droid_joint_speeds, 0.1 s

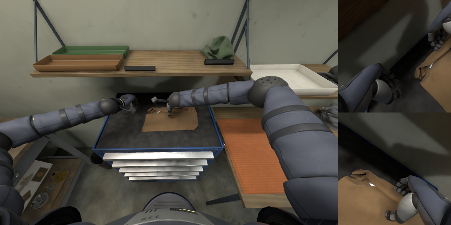R joints 91 14 -116 85 51 -54 95, 614 -1 988, 1 9 -100, 100 0 1, 57, tips 15 11 124, 21 83 126, 4 83 125, -13 83 122, -27 86 109. L joints 70 56 -90 106 26 -41 65, 614 210 1028, 29 -8 -95, -92 23 -30, 15, tips 15 -32 125, 21 -61 125, 4 -62 125, -13 -62 122, -28 -64 109. Torso joints 820. Base. Head 0 49. Camera 128 0 1528, 66 0 -75, 0 -100 0

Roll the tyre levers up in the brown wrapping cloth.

[0.00, 0.01, 0.00, 0.03, -0.03, -0.02, 0.03, 0.41, 0.000, 0.000, 0.000, 0.000, 0.000, 0.000, 0.000, 0.000, 0.000, 0.000, 0.000, 0.000, 0.000, 0.000, 0.000, 0.00, 0.00, 0.00, 0.00, 0.00, 0.00, 0.00, 0.85, 0.000, 0.000, 0.000, 0.000, 0.000, 0.000, 0.000, 0.000, 0.000, 0.000, 0.000, 0.000, 0.000, 0.000, 0.000, 0.000, 0.000, 0.000, 0.00, 0.00, 0.00]
